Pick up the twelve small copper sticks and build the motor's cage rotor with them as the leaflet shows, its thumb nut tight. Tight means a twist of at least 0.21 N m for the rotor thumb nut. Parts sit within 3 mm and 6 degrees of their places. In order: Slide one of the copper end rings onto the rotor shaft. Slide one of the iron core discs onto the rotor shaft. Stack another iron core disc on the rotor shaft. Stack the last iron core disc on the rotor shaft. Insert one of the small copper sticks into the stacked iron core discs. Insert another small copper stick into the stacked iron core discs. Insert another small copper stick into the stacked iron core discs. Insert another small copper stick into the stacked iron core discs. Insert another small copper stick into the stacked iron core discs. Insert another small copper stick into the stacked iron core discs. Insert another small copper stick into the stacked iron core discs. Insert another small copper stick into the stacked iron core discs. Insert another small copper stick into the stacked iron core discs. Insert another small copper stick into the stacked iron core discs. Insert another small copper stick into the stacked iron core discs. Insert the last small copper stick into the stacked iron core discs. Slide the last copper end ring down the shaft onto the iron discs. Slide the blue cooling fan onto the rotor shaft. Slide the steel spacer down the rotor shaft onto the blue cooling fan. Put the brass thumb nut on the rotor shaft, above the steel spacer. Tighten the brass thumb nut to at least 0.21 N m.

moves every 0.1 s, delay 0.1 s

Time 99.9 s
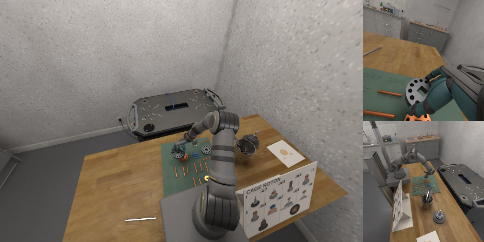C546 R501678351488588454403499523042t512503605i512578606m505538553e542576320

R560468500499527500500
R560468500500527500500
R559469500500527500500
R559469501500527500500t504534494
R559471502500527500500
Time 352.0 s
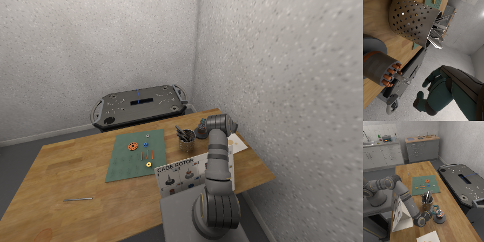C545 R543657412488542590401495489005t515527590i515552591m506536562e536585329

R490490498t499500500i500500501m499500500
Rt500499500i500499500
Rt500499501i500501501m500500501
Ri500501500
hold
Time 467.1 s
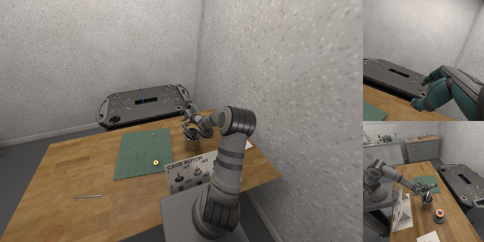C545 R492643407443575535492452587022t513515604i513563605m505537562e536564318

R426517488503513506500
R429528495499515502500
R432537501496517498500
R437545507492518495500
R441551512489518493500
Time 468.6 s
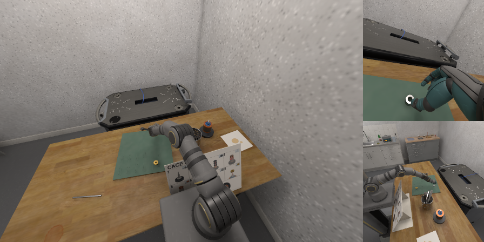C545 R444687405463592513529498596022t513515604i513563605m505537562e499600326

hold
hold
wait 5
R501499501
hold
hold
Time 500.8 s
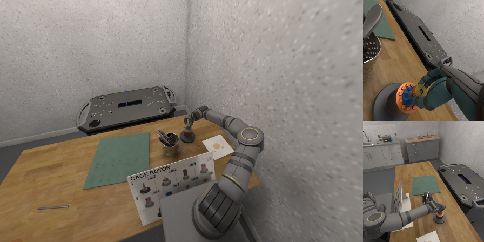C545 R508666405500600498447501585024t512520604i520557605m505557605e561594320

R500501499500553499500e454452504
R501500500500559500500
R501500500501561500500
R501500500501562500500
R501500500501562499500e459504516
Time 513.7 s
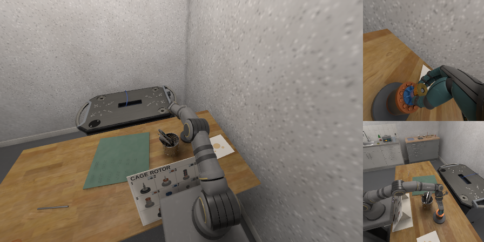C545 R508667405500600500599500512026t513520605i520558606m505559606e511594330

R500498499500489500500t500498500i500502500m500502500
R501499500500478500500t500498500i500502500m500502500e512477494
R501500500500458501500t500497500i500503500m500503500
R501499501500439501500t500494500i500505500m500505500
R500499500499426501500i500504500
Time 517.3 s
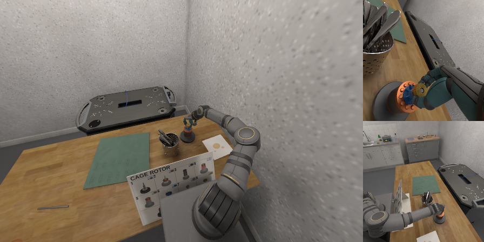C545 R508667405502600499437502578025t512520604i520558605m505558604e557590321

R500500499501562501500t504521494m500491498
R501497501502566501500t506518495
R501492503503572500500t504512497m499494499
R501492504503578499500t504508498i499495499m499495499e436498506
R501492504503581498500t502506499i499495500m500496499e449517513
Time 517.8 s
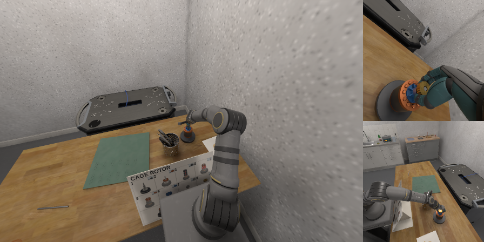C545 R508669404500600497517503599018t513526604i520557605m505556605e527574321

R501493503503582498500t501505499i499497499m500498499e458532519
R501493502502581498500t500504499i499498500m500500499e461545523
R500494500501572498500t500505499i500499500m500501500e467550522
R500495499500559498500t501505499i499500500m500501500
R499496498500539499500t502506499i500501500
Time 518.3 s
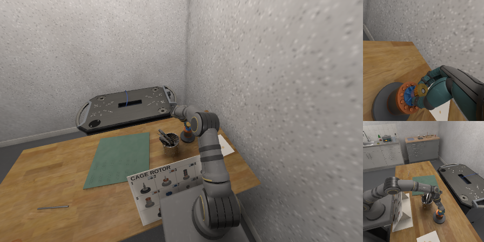C545 R509668405499600500593501537026t512519605i520556605m505557605e514588329

R499497498500522499500t502505499
Rm500499499
Rt502506499i500498499m500498499
Rt501507499i500497499
Rt501508498i499495499m500496499
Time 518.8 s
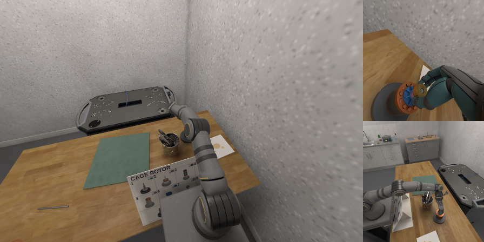C545 R508667405501600500599499512027t513519605i520559605m505559605e511594331

Rt501510498
Rm500495499
Ri499494499
R500498499
hold
Rt501508499i499495499m500496499
hold
Rt501507499i499496499
Rm500497499
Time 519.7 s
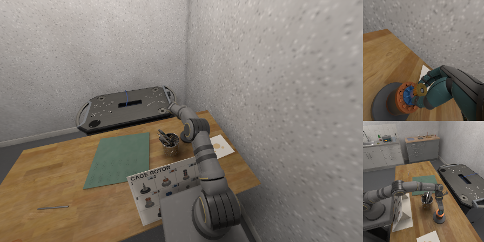C545 R508667405501600500599499512026t513520605i520559606m505559606e511594331

Rt501506499
Rt501504499i500497499m500498499
R501499499500498500500t500501500i500499500m500499500
R501499499500495500500t500499500i500501500m500501500
R501499499500489501500t500498500i500501500m500501500
R501499500500478501500t500498500i500502500m500502500
R501499500500458501500t500497500i500503500m500503500
R501499500500440500500t500494500i500506500m500506500e526452479
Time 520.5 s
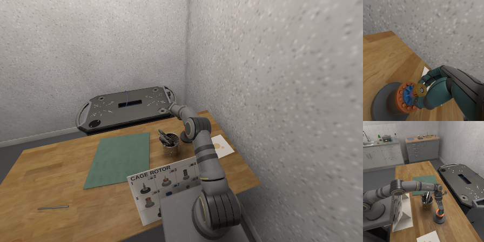C545 R508667405500600500597500525031t513518605i521561606m505561606e513588329

R501499499500426500500i499504500m500504500
R500499498499420500500t499497499
R499499497499418501500m500500499
R499500497499420501500
R499501497499426501500e569504494
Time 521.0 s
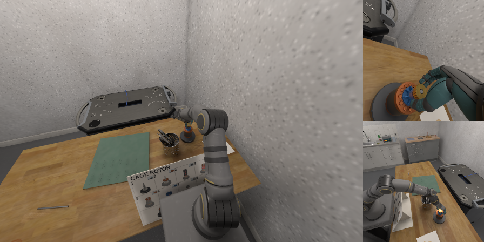C545 R508667405501600499536501593039t513513604i520566606m505565605e527573321

R500500499500432501500
R500499501501436502500
R502495504502438503500
R503492505502437504500
R504492505501432504500
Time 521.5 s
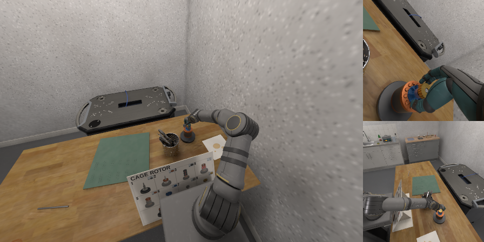C545 R507669404503600498450504587040t512513604i520566606m505565605e557590321

R504495503500427504500
R504498501500432504500
R502501499500443504500
R500501498500462503500
hold
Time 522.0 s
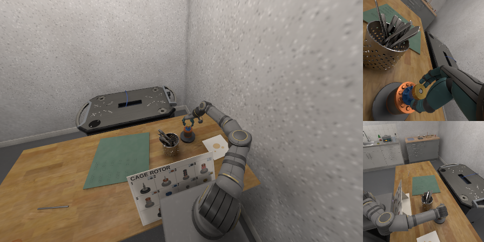C545 R508667405501600499402501521040t512513604i520566606m505565605e553612328

R500500498500491500500
hold
hold
hold
hold
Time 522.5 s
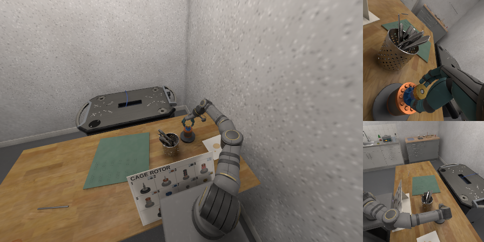C545 R508667404500600500400500509040t512513604i520566606m505565605e551613329

hold
R500500501
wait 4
R500500500500501500500t500505500i500494499m500495500
R500500500500502500500
R500500500500504500500i500495500
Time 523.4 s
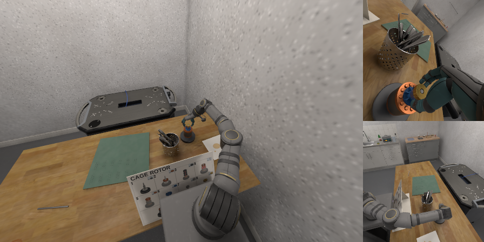C545 R508667405500600499400500509035t512515604i520563605m505563605e551613329

R500499500500506500500t500504500i500496500m500495500
R500499500500512500500t500504500i500496500e515500493
R500500500500521500500t500502500i500499500m500499500
R500500501500539500500t501514497i500495499m500495498
R500499501500556500500t503525492i499489497m500489495
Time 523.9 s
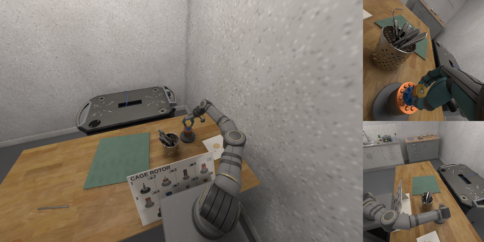C545 R508667405501600499403501523028t512518604i520558605m505559605e557611326

R500499500501565500500t504527490i499487496m500488495
R499500498501567500500t503526491i498486496m499488496
R499501498501565501500t503523493i498488497m499490497
R499501498501562501500t503521493i498489497m499491497
R500500499501561502500t504517495i498492498m500493498e414433497
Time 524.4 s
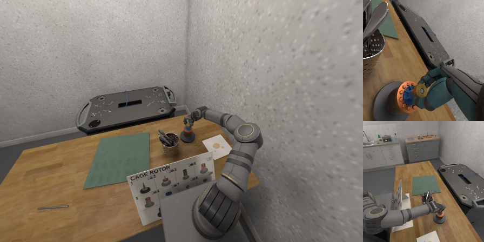C545 R508667405502600499450502587024t510520604i520556605m505557604e552584321

R501499500501565501500t506512498i499494499m501494499
R501496502502571501500t506508499i499495499m501494499e422478501
R501492504503577499500t504503500i499496499m500497499e435497506
R500493503503581498500t502502500i499497499m500498499e447515513
R500494502503582497500t500501499m500499499e455530519
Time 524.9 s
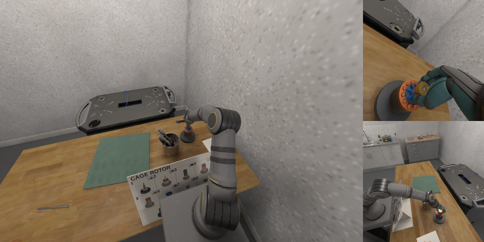C545 R509669404499600497535503594022t514522604i520557605m505556605e525575322

R500494501502582497500t500502500i499498500
R499495500501573498500m500500499
R498497498500560498500t502509498m500499499
R497499497499541499500t503514497i500497499m500498500
R498500498499524499500t503512498
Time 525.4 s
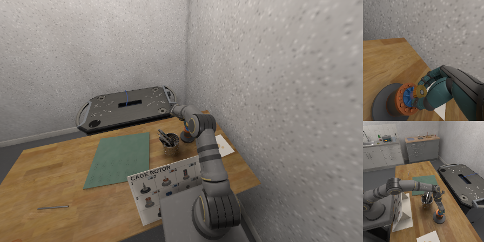C545 R509667405500600500597500526027t512518605i520557606m505557605e512591330

Rt503513497i499494498m500495499
Rm500493498
hold
Rm500494498
Rt501511498i499494499m500495499
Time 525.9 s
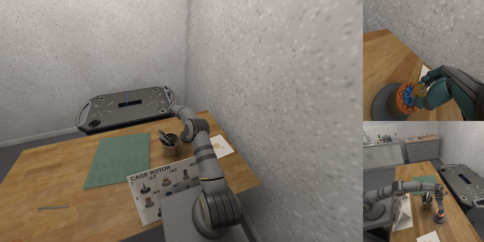C545 R509667405501600500599499512025t513519605i520557605m505557605e511594331

R499499499500499501500t501505499i500497499m500498499
R499499499500497501500t500499500i500500499m500501500
R500499499500493501500i500501500
R500499500500487500500t500498500i500501500m500501500
R500499500500470500500t500497500i500502500m500502500
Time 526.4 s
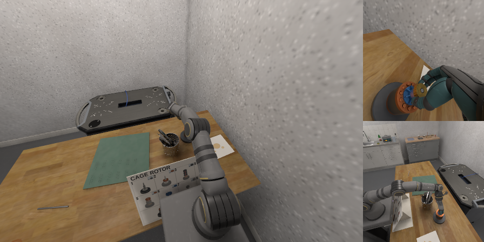C545 R508667405500600500598500517029t513518605i520560605m505559605e511592330

R501500501500450500500t500496500i500503500m500504500e522456484
R501499500500433501500t500495500i500505500m500506500
R501499499500423501500t500497500
R500499498499419501500m500502500
R499500497499417501500e548476482
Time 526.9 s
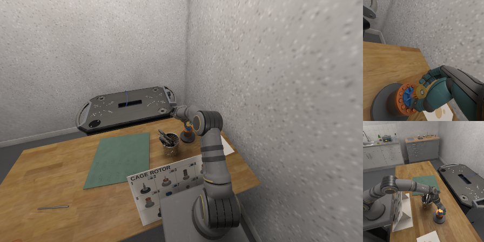C545 R509667405500600499557500582039t513514605i520565605m505566606e521576323

R499501497499421501500
R500501498500428501500
R500499499501434501500
R501497502502437502500
R502494504502438503500
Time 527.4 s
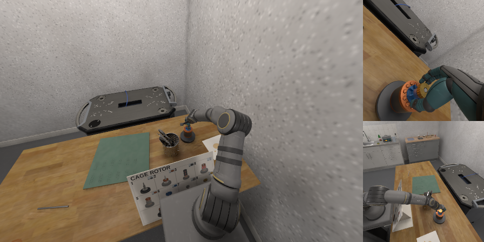C545 R507669404503600497466504594039t513513605i520565605m505565606e547580321

R504493504502435504500
R505493504501430504500
R505496502500428504500
R503499500500436503500
R501501498500450503500
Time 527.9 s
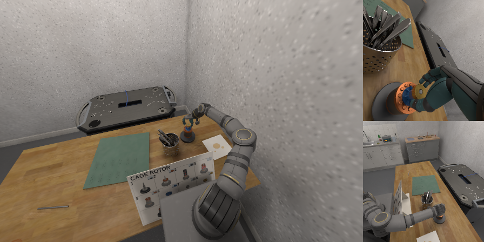C545 R508667405502600499406502535039t513513605i520565605m505565606e557608326

R500501498500469502500
R500501498
hold
hold
hold
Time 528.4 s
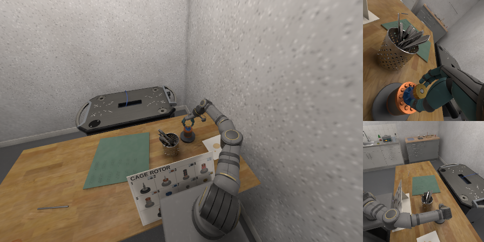C545 R508667405500600500400500509039t513513605i520565605m505565606e551613329

hold
R500499500500501500500t499505500i500496500m500495500
R500499500500502500500t499506500i500495500
R500499500500504500500i500495500m500494500
R500500500500506500500t500505500i500495500m500495500
R500500500500512500500t500503499i500499500m500498499e515500493
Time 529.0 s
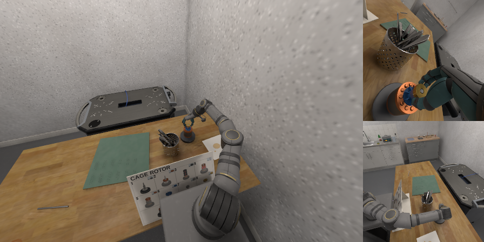C545 R508667405500600500401500512029t512518605i520560605m505559606e552612329

R500500500500521500500t501513497i499495499m500495498
R500500501500540500500t502521494i499492498m500491496
R500499500500556499500t503522493i499491497m499490496
R499499500500565500500t503523493i499490497m499488496
R499500499501566500500t503524492i498489497
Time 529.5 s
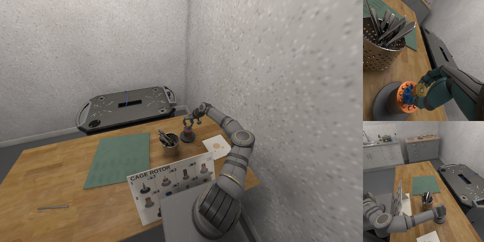C545 R508667405502600499419503558024t513520604i521557605m505557604e561603323

R499501499501565501500t502523493i498490498m500490497e459416491
R499501498501563501500t502521493i498492498m500492497
R500500499501562502500t503518495i499494499m500493498
R501499500501565501500t505515496i499495499m500494498
R501495502502571500500t505510498m500492498e421476501
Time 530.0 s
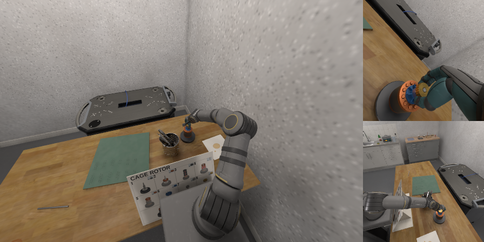C545 R508669404501600497487503599019t511525603i520556605m505557605e539576321

R501492504503577499500t504507499m500495499e435497506
R501493504503580498500t502505499i499495499e448515513
R501493503503582497500t501505499i499496499m501497499e455530518
R501494502502582497500t500505499i499497499e460545523
R500494500501573497500t500505499i499499500m501500500
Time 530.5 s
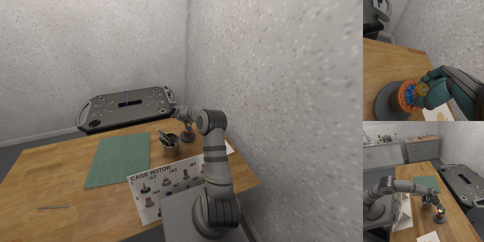C545 R509668405499600499578502563023t512520604i520556605m505555605e519580326

R499495499501560498500t501506499
R499495498500541499500t502506499i500501500m500500499
R499496498500524499500t503505500
hold
Rt503506499i500497499m500496499
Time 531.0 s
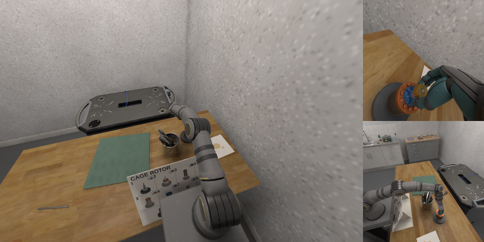C545 R509668405500600500599500513027t512519605i520559605m506558606e511594331

hold
hold
Rt501507499m499496499
Rt501508498i499496499m499495498
hold
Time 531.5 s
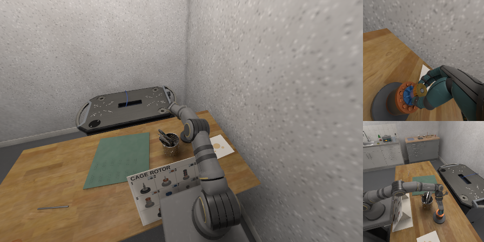C545 R508668405501600500599499512026t513520605i520559605m505558606e511595331

Ri499495499
Rt501509498
Rt502511498i499494499m500494498
Rt502512498
hold
Rt501510498
Rt501509498
Rt501506499i500496499m500496499
R500498500500498500500t500501500i500499500m500499500
R500499500500495501500t500499500i500501500m500501500
R500499499500490501500t500499500i500502500m500501500
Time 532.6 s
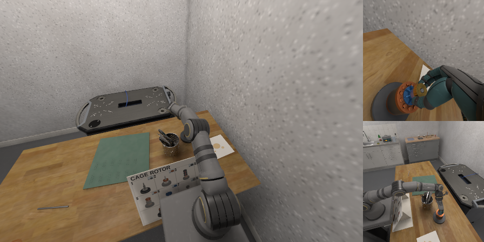C545 R508667405501600499599500513028t512519605i520560606m505559606e511594331

R500499500500480501500t500498500i500502500m500502500
R500499500500460500500t500497500i500502500m500502500
R501499500500441500500t500494500i500505500m500506500e526451480
R501499499500427500500m500506499
R500499498500420501500i500502500m500503500
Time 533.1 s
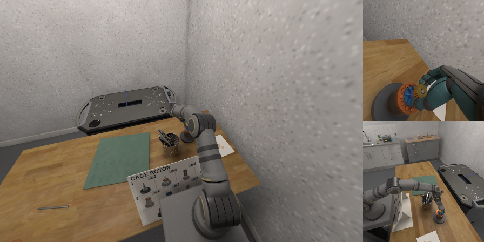C545 R509667405501600500580500560038t512514605i520565606m505565606e517581326

R499500497499418501500t500499500m500501500
R499501497499419501500m500499500
R500501497499425501500e567502493
R500500499500431501500
R501498501501436502500
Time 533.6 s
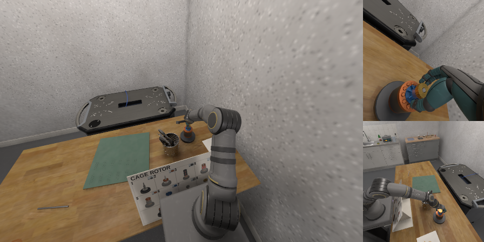C545 R508669404502600497490503599039t512513605i520565606m505565606e537575321

R501495503502438503500
R503493504502437503500
R504492505501432504500
R505494503501427504500
R504498501500432504500
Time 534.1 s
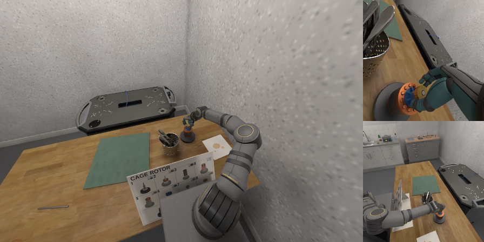C545 R508667405503600499419503559039t512513605i520565606m505565606e560602323

R502501499500442504500
R500501498500460503500
hold
hold
hold
